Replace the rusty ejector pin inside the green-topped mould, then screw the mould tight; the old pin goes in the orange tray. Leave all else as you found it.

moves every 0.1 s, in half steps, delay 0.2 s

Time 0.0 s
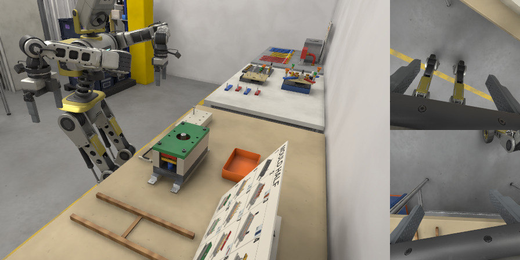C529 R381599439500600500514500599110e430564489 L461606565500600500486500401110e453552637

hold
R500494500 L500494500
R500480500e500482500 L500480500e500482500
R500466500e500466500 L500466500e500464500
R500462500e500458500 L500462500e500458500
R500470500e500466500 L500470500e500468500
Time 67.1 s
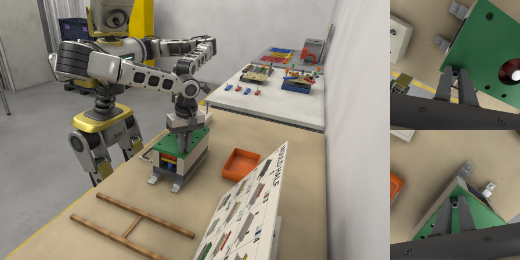C529 R497616420500600500417500445012e429543401 L494616470500600501497501400012e515553538

R498498501500380500500 L500500500500378500500
R498498501500380500500 L500500500500380500500
R498498501500380500500 L500500500500380500500
R500498500500378500500e501506497 L500500500500378500500e496484500
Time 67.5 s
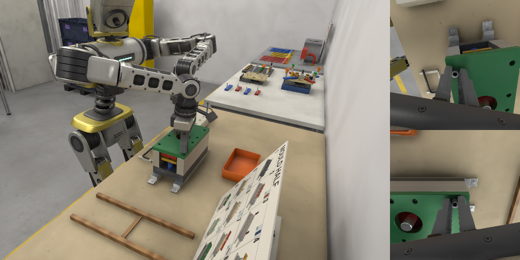C529 R497616420500600500491500400012e429546400 L494616470500600501576501435012e515551538

R499498498500378500500 L500500500500378500500
R499498498498380501500 L500500500500380500500
R499498498498380501500 L500500500500380500500
R499498498500380500500 L500500500500380500500
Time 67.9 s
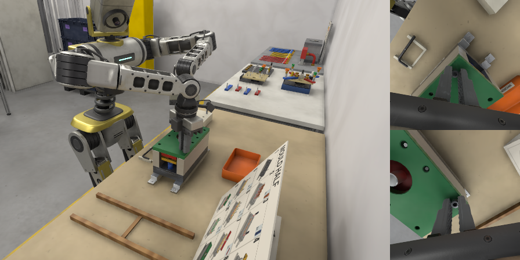C529 R497616420500600501572500431012e429548399 L494616470499600500598501519012e514548538

R499498498500380500500e499504498 L500500500500380500500e494478497
R499498498500378500500 L500500500500378500500
R499498498498378501500 L500500500500378500500
R499498498498380501500 L500500500500380500500
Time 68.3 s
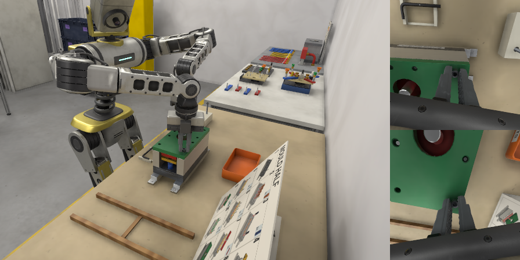C529 R497616420500600500599500513012e429551398 L494616470499600500547501588012e513544538

R501498497500380500500 L500500500500380500500
R502498499500378500500e500502500 L500500500500380500500
R502498499500388500514 L500500500500388500515
R502498499500430500508 L500500500500428500508e491482496
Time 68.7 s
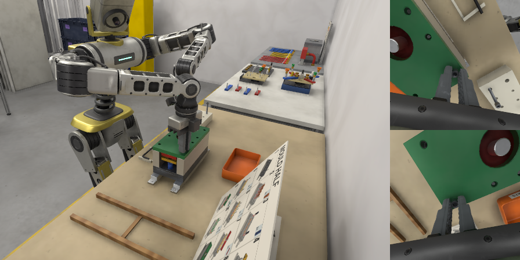C529 R497616420500600500552500586012e429553398 L494616470500600499460501592012e512540537

R500502500500474500500
R498502501 L500500500500496500500
R498500501500508500500 L500500500500508500500
R500500500500550500500 L500500500500550500500
